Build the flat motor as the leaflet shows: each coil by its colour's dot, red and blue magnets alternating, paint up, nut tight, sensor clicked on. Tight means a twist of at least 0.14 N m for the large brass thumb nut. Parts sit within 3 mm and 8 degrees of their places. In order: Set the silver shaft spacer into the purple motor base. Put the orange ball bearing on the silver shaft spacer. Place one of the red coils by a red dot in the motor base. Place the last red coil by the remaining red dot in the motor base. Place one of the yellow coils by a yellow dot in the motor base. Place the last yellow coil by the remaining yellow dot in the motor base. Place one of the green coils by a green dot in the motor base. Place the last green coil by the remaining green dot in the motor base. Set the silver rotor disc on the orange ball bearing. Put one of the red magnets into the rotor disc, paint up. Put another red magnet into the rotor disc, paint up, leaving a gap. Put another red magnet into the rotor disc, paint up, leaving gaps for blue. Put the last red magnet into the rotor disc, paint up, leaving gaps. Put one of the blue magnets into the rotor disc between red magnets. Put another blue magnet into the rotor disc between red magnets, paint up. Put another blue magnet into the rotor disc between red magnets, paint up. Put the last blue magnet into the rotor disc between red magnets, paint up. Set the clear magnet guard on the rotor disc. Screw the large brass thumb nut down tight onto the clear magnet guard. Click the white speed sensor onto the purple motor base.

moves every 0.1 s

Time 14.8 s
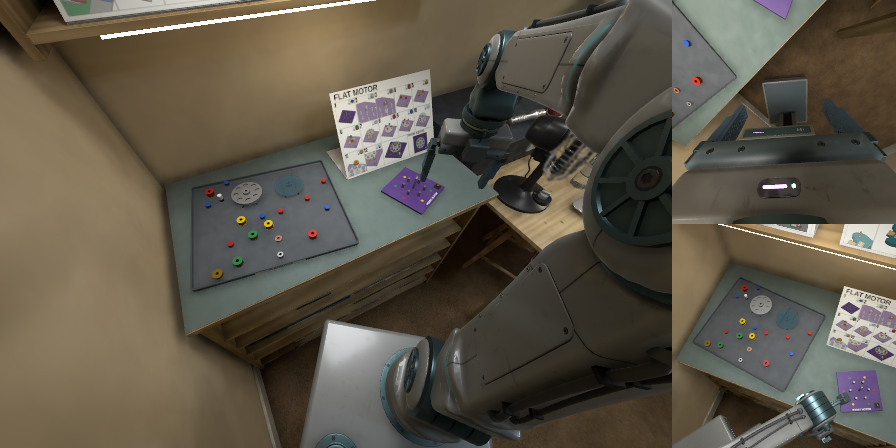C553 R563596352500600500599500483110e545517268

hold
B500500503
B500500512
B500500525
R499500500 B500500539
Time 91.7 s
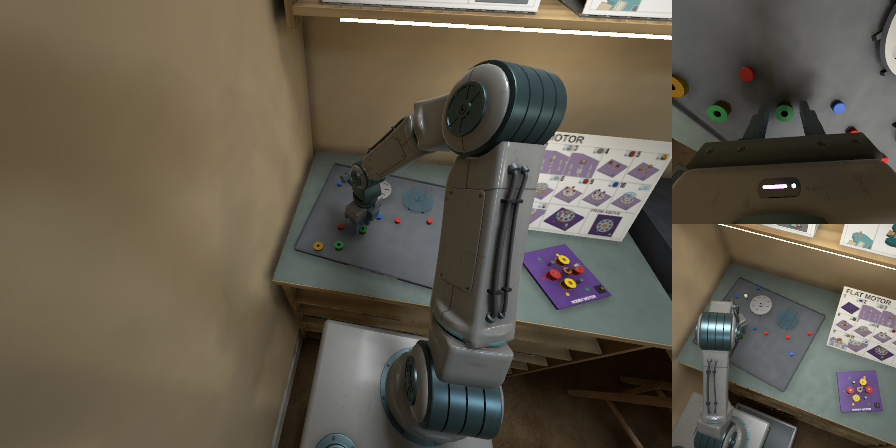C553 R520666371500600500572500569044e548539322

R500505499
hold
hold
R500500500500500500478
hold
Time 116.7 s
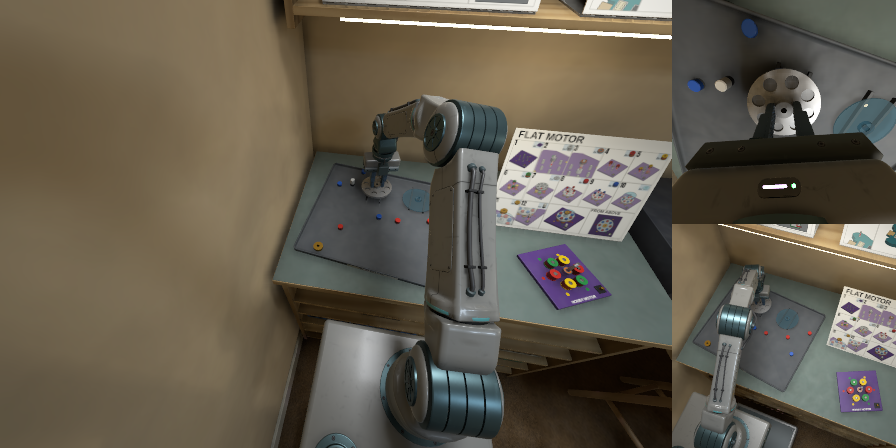C553 R536659415500600501600500506025e550558339

R505470496
R509472494
R511479493
R508489495
hold
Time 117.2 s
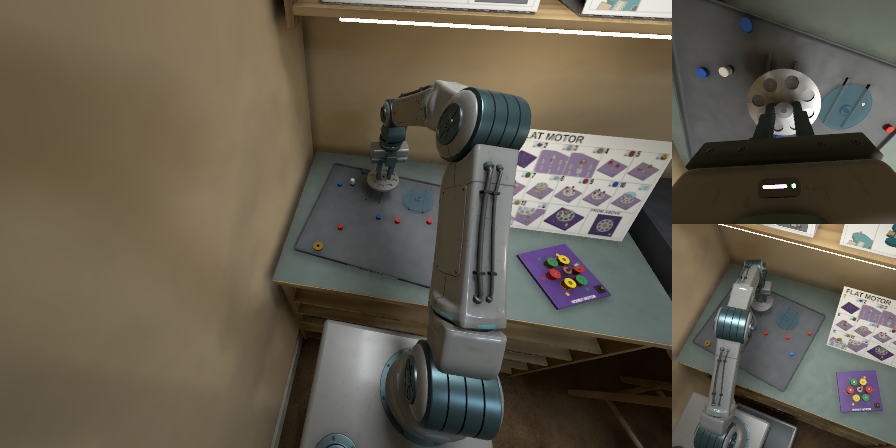C553 R540649412500600501600500507025e552552334

hold
R500500500
R502499499
R509496494500501499500
R518493488500503499500
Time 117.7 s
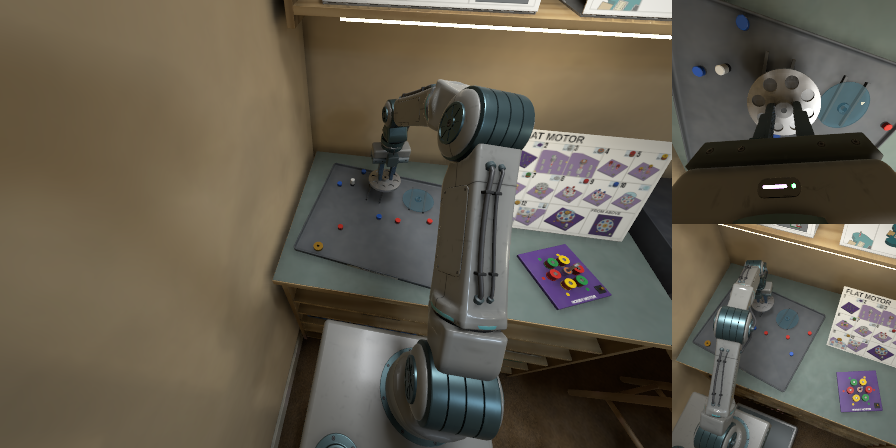C553 R543648411501600501600499506025e552551333

R533490477500506500500
R546489469500509501500
R553488465500512500500
R555489464499514500500
R554491464499516500500
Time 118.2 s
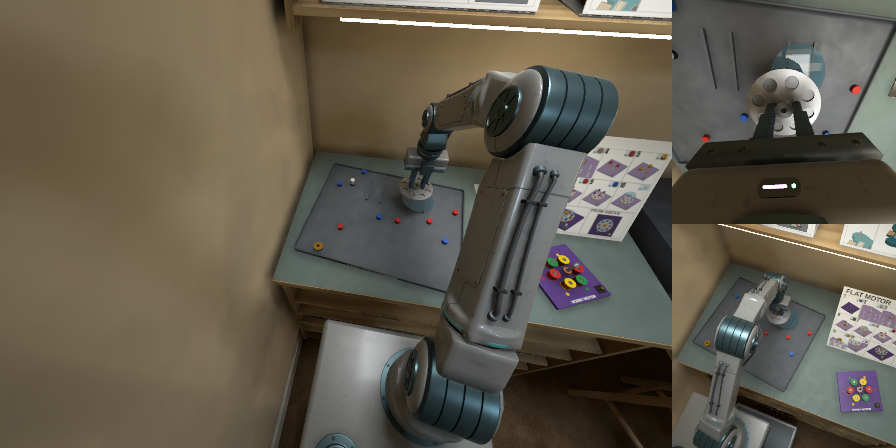C553 R567643395500600500599500486025e561540321

R554493465500518500500
R553495466500519500500
R553496466499519500500
R555498465499519500500
R555499465500520500500
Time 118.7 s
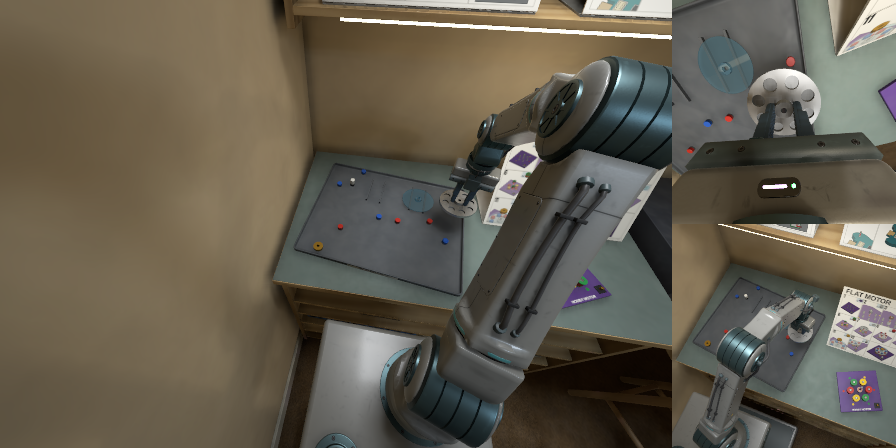C553 R595642377500600500589500454025e568534309

R554500465500520500500
R553501466500519500500
R553501466500518499500e519499487
R553500465500517499500
R553499464499515500500
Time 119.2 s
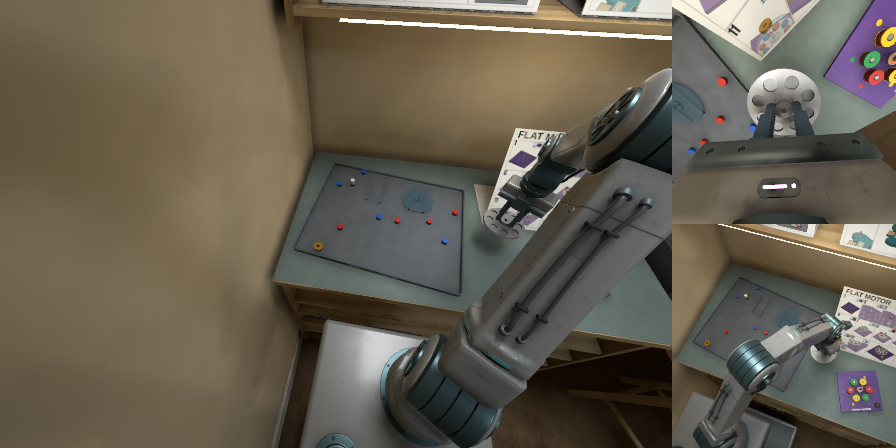C553 R623642359500600500569500427025e578533302

R553498463500514500500
R553498464500511500500
R553498464500509500500
R551499467
R548500470500502499500
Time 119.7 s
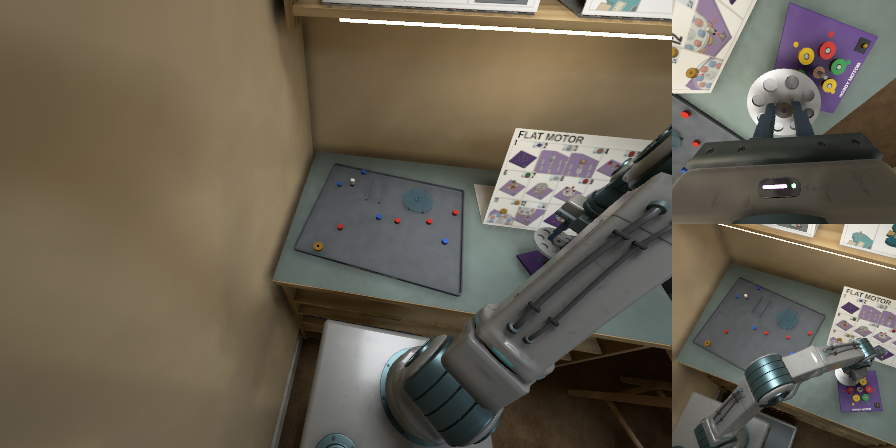C553 R650642341500600500557500418025e589536297

R540502475
R531505481
R521507487
R513508491
R508506494
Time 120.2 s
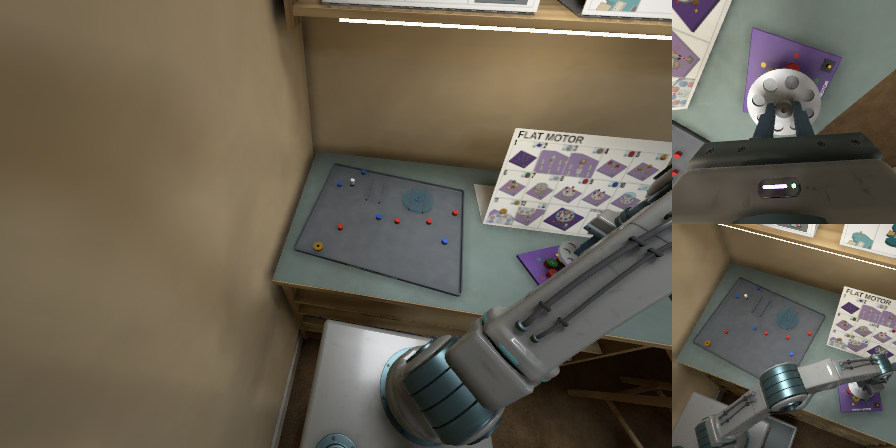C553 R662645333500600500556500417025e597541295

R504505497
R502503499
R500503500
hold
R499501500
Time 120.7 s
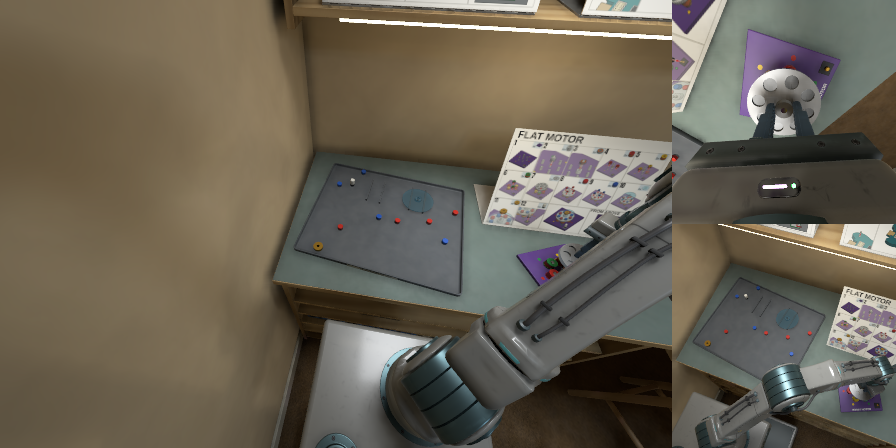C553 R663647333501600500556500417025e598542295

hold
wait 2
R499501499
R499503499
R499505499
R500505500
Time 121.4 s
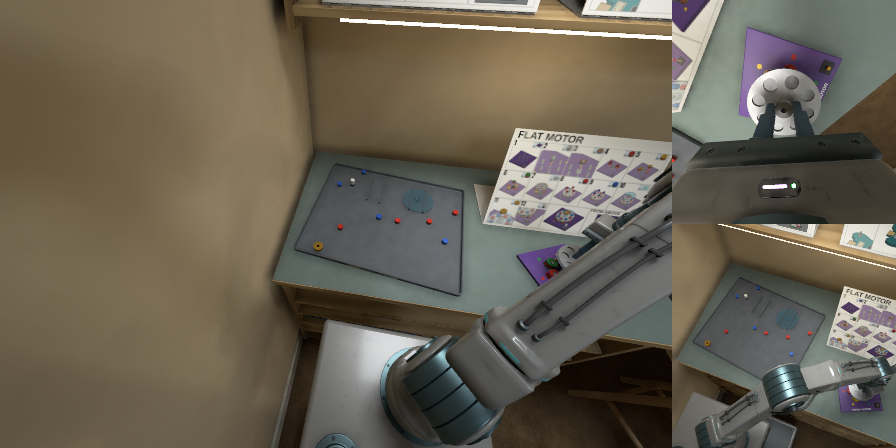C553 R663648333501600500556500417025e599542295

R500505500
R500504500
hold
hold
hold
R499506500
